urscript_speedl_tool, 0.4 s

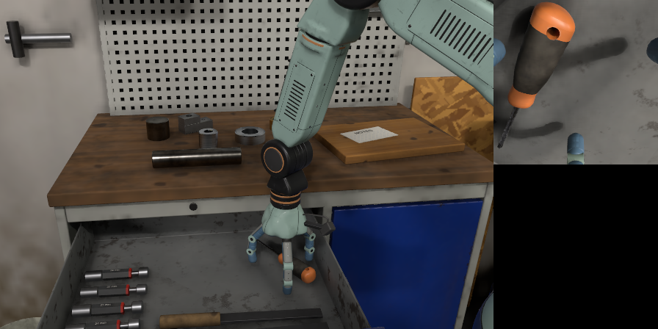R 74 573 788, 0 100 0, -84 0 -54, 123, tips 0 -70 147, 61 35 147, -60 34 147. Camera 607, 0 40 92, 100 0 0

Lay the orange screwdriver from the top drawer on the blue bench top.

speedl(in_tool([0.000, 0.000, 0.025, 0.00, 0.00, 0.00]), a=5)
rq_move(33)
set_thumb([0.000, 0.000, 0.000])
set_index([0.000, 0.000, 0.000])
set_middle([0.000, 0.000, 0.000])
